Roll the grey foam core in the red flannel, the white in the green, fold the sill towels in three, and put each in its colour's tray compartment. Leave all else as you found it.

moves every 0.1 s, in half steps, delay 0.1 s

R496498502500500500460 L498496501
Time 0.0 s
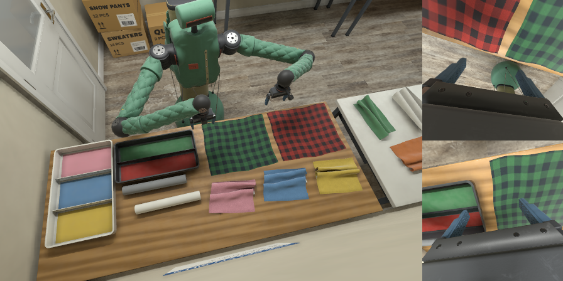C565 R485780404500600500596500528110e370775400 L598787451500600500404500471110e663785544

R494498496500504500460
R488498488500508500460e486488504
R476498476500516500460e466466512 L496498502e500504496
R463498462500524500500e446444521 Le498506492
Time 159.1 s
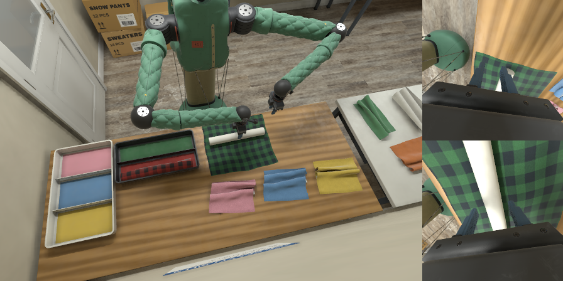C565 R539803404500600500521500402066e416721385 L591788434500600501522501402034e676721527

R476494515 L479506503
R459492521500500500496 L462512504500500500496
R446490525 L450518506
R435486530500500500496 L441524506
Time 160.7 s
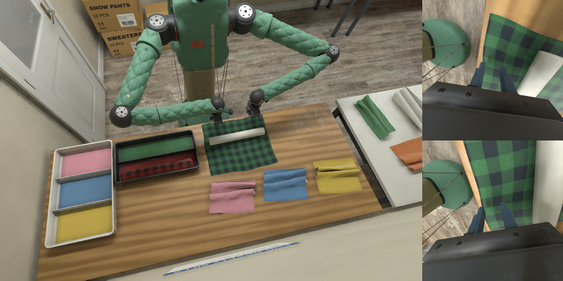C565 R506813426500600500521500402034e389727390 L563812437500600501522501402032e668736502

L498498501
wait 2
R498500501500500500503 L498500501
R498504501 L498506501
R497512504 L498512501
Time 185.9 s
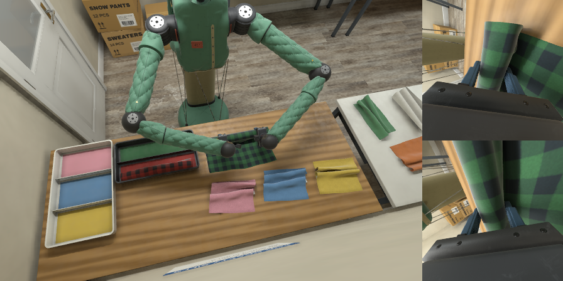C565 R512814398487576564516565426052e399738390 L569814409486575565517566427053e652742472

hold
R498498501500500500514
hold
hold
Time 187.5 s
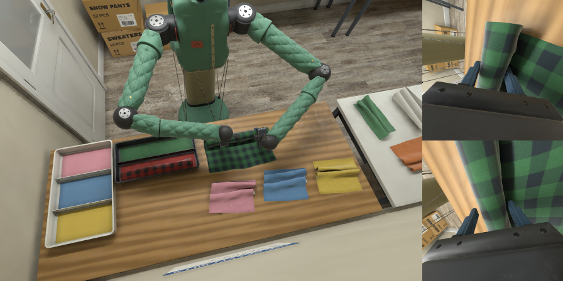C565 R512813397495596526520526406066e393728389 L569814408486575565517566427053e652742471

R496498502461500492500
R499496503461500492500e499480498
R497498504461500492500
R499498503461500492500
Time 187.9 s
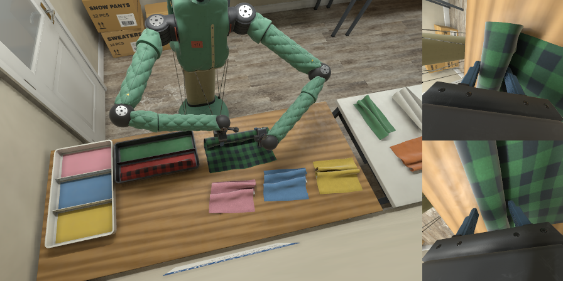C565 R512813397500600498520498402066e391723389 L569814408486575565517566427053e652742471

R497500504461500492500
R498500501461500492500
R498502501461500492500
R498502501461500492500
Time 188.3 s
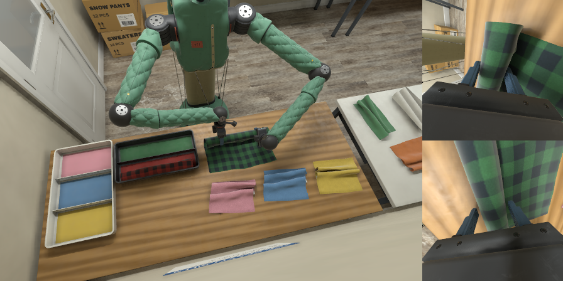C565 R512814397506595471519470407066e391721389 L569814408486575565517566427053e652742471

R498502501464500493500
R498500501466500494500e516514497
R498500501473500495500e514510498
R498498501482500495500
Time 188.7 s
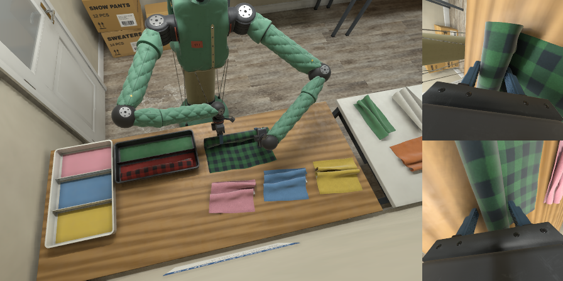C565 R512814396511585448517447417066e393724389 L569814408486575565517566427053e652743471

hold
R496498502497500499500
R498496501
hold
hold
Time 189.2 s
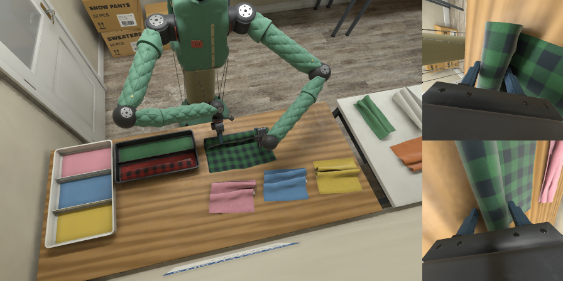C565 R512814396512582444516443420066e394725389 L569814408486575565517566427053e652742471

hold
R498498501500500500496
hold
R498498501500500500496
hold
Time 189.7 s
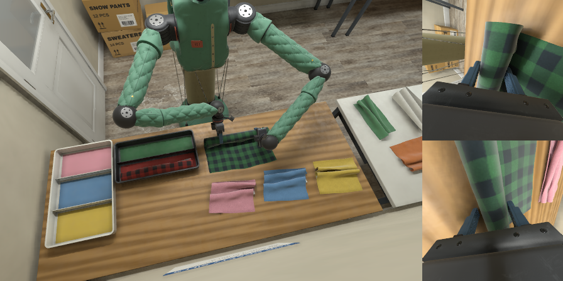C565 R512815396512582444517443420059e394725389 L569814408486575565517566427053e652742471

R499498503500500500496
hold
R496496502500500500496
R496496502
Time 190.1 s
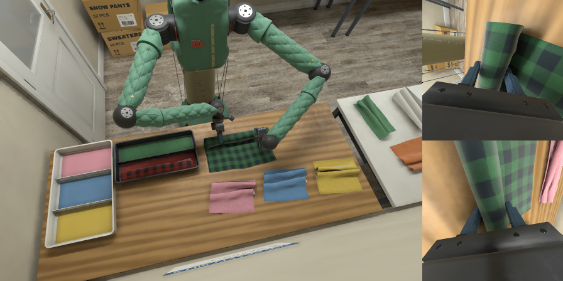C565 R512815396512582444517443420052e394725389 L569814408486575565517566427053e652742471

R498498501500500500496
hold
R496498502498500501496
hold
hold
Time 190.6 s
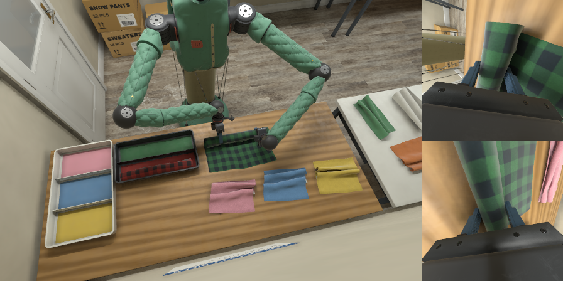C565 R512814396512582444516442420052e394725389 L569814408486575565517566427053e652742471

R498498501500498500500
hold
hold
L498496501500500500500
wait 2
R497496504
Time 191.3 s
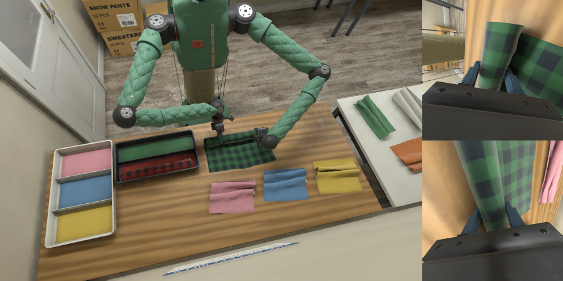C565 R512815396512582444517443420052e394725389 L569814408486575565517566427053e652742471

L498498501500500500516
hold
hold
hold
L499506503
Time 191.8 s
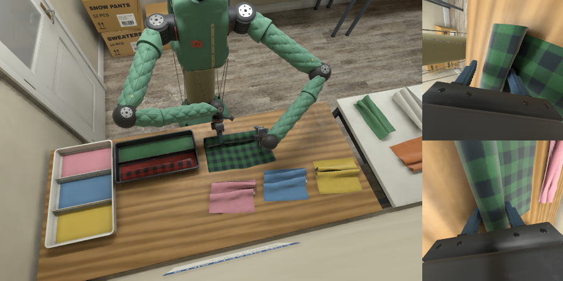C565 R512814396512582444517442420052e394725389 L569813408486575565516566427067e652742471

R500500500504500500500 L499506503497500499500
R500498500510500502500 L499506503492500497500
R499498498517500503500 L500504500483500497500
R498498496524500504500 L501502497475500494500
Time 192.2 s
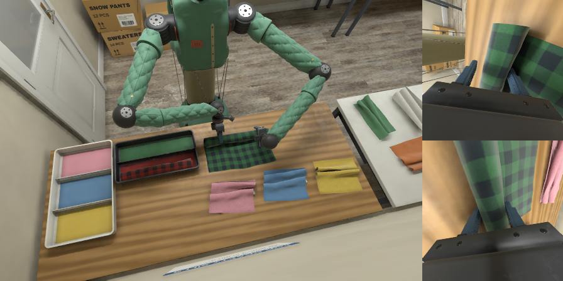C565 R512815396511584447517446418052e393724389 L569813408487578562517563424067e653741472

R497498495529500506500 L500498496468500493500
R498494496530500508505 L498494492464500493500
R499494498529500506500 L500490491464500493500
R500494500529500506500 L501492493463500491500
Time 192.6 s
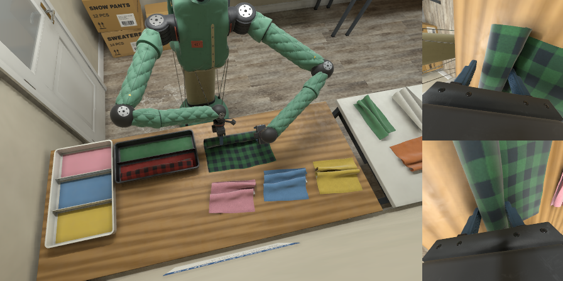C565 R512815395508592463519462410051e392722389 L569813407490588546519547414069e656739476

R499498498529500506500e504494498 L499494494465500492500
R499498498529500506500 L500496496469500495500
R500498496531500505500 L500496496471500496500
R500496496533500504500 L499498498473500495500e509494514
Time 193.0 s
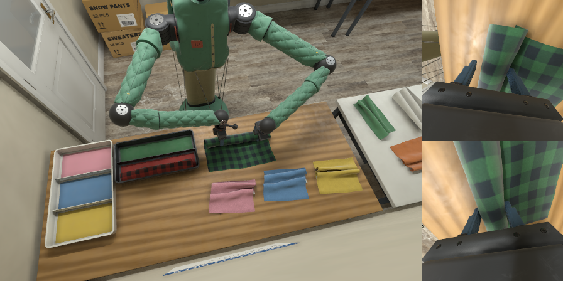C565 R512814394503599485520485403051e391721389 L570812405496598521521521404069e660737484

R498496496531500505500 L498498496471500494500
R497496499527500505500 L500498496467500491500
R500498500527500505500 L501498497465500492500
R499498498529500506500 L499498498471500494500
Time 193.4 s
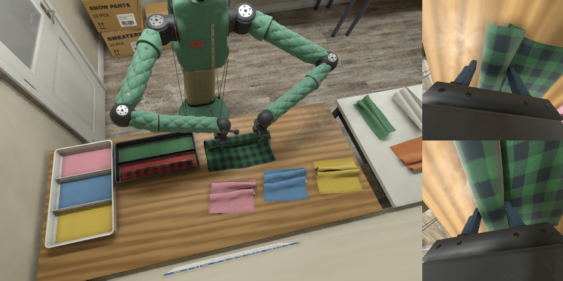C565 R512814394499600504520504402052e392722389 L570813404500600502521502402069e662736487

R499498494531500505500 L498498496473500495500
R499498494531500505500 L498496496473500495500
R497500495529500506500 L498498496469500495500
R498496496529500506500e527520496 L499500494465500492500e506510517
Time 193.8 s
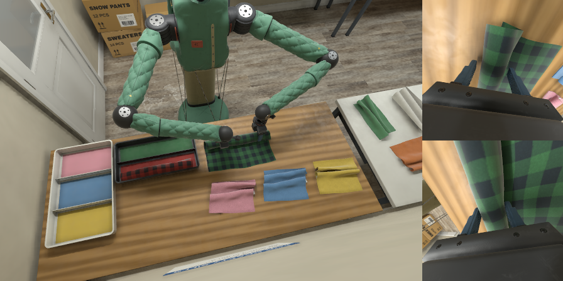C565 R513814393495596528520529406052e395727389 L570812403504598480521479404069e665737494

R500496496529500506500 L499500494463500491500e503512516
R501496497529500506500 L499500494464500493500e501516517
R501498497529500506505 L499502494468500493500e500530520
R498498496529500506500 L497502495471500494500e497544521
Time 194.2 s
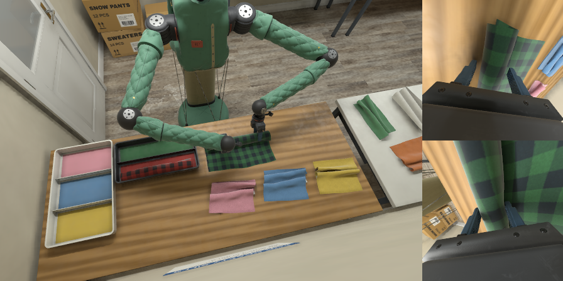C565 R513813392491589545518546413052e398729388 L570813402509591459519458412069e666738497

R498498496524500504500 L498500496478500495500e496544520
R499498498519500502500 L499498498485500496500e496536515
R498498501512500501500 L497496499490500498500
hold
